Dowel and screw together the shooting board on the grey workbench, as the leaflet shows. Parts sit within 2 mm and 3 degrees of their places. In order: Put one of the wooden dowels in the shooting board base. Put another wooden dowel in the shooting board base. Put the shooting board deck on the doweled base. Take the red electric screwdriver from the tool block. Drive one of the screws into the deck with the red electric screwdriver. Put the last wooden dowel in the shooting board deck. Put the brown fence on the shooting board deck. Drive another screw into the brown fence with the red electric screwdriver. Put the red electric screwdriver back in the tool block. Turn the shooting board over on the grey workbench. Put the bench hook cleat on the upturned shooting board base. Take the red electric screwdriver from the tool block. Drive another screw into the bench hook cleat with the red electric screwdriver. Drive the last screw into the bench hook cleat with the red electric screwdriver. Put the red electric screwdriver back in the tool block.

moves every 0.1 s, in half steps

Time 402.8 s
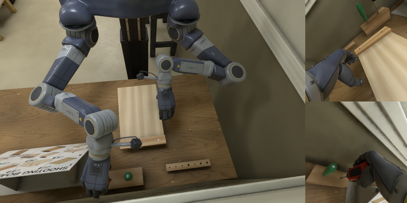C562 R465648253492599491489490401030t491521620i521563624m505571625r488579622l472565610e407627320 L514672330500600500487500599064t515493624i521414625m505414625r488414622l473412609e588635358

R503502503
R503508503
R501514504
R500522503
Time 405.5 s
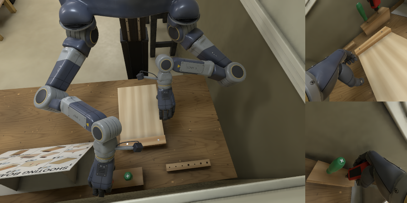C562 R465662254492599491488490401035t490518620i521564624m506573625r488581622l472566610e406635322 L514672330500600500487500599064t515493624i521414625m505414625r488414622l473412609e588635358

Rt500497499i500504500m500504500r500504500l500505500
Rt510491502i500513501m499511500r500511500l500514500
Rt517487504i500520501m499516500r500514499l500518500
Rt518490504m499511500r499518499l501515500
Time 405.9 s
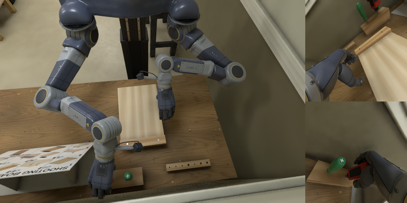C562 R465662254492599491488490401059t502508622i522580625m505586625r488593621l472583610e406635322 L514672330500600500487500599064t515493624i521414625m505414625r488414622l473412609e588635358

Rt514496503m499504500r499508500
Rt508500501r499500500l500504499
Rt505501501r500493500
Rt503501500i499501500r500492500
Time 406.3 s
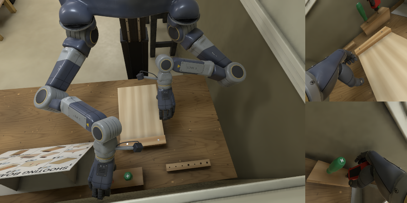C562 R465662254492599491488490401065t513507624i522585625m504587626r488595621l473589609e406635322 L514672330500600500487500599064t515493624i521414625m505414625r488414622l473412609e588635358

Rr500493500
Rr500493500
hold
R500496503
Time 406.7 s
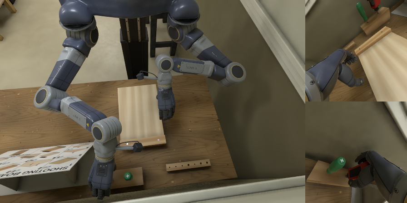C562 R465662254492599491488490401064t514507624i521586625m504587626r488587621l472589609e406635322 L514672330500600500487500599064t515493624i521414625m505414625r488414622l473412609e588635358

R500482503 L508492504
R501462502502500499500 L521482506
R500440500 L532474507
R498426501 L536470509
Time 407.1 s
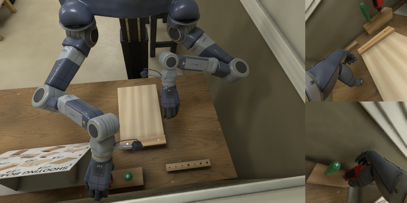C562 R465652253493599492488491401064t515507624i521586625m504587626r488587621l472589609e407631321 L520668331500600500487500599064t515493624i521414625m505414625r488414622l473412609e591634362

R498418510e505452488 L538468508
R495418525e500452490 L538470505
R491436555e487472500 L538470505e531484547
R488460585e478494508 L538468508
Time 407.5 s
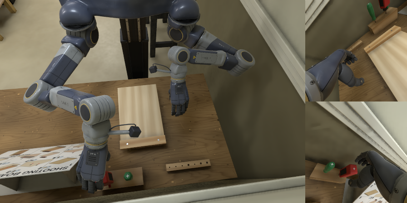C562 R464637262493599491488491401064t515507624i521586625m504587626r488587621l472589609e406623320 L528661332500600500487500599064t515493624i521414625m505414625r488414622l473412609e598631372

R488474595e474496509 L538468508
R489482590e471482509 L535470508
R492488569e472468507 L529474504
R494492546e475464508 L523480502
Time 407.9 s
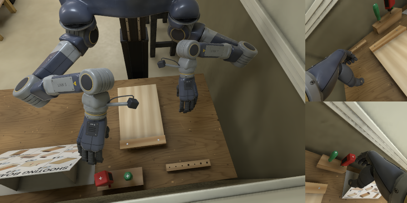C562 R462633279493599491488490401064t515507624i521586625m504587626r488587621l472589609e399619322 L535656334500600500487500599064t515493624i521414625m505414625r488414622l473412609e603628382

R496498527e485478504 L511490501
hold
hold
hold
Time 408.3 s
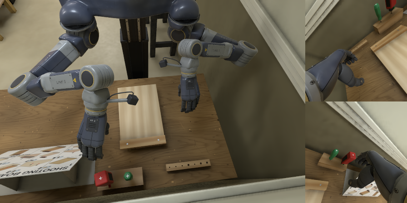C562 R462633281493599492488491401064t515507624i521586625m504587626r488587621l472589609e398616322 L536655333500600500487500599064t515493624i521414625m505414625r488414622l473412609e603628384

hold
R498498504
hold
R497498503 L497500503
hold
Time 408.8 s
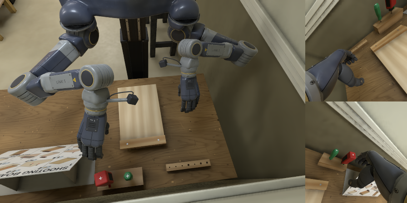C562 R462633281493599492488491401064t515507624i521586625m504587626r488587621l472589609e397616322 L536655333500600500487500599064t515493624i521414625m505414625r488414622l473412609e603628384

hold
hold
hold
hold
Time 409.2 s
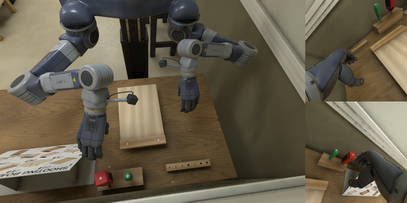C562 R462633281493599492488491401064t515507624i521586625m504587626r488587621l472589609e397616322 L536655333500600500487500599064t515493624i521414625m505414625r488414622l473412609e603628383

hold
hold
hold
hold
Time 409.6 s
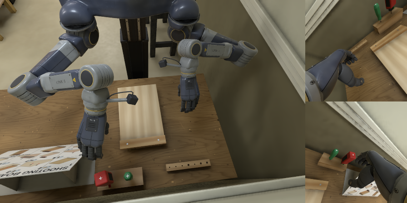C562 R462633281493599492488491401064t515507624i521586625m504587626r488587621l472589609e397616322 L536655333500600500487500599064t515493624i521414625m505414625r488414622l473412609e603628383

done
